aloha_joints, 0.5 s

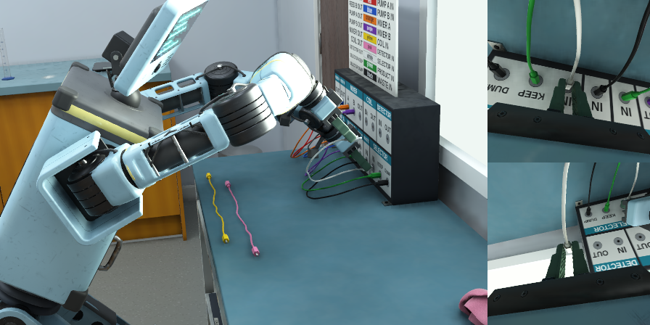R joints 148 20 -100 89 -103 76 -108, 644 -64 1066, 65 0 -76, -1 100 -1, 13. L joints 135 19 -110 73 -108 58 -116, 739 122 922, 62 1 -78, 0 100 1, 13. Torso joints 340. Base. Camera 214 -1598 1540, 11 94 -32, 99 -14 -6
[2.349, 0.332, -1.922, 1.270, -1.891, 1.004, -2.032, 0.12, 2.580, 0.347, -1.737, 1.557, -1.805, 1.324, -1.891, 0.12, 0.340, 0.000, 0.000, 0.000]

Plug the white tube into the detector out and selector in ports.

[2.336, 0.316, -1.918, 1.224, -1.890, 0.986, -2.058, 0.00, 2.577, 0.346, -1.738, 1.551, -1.805, 1.321, -1.896, 0.00, 0.340, 0.000, 0.000, 0.000]
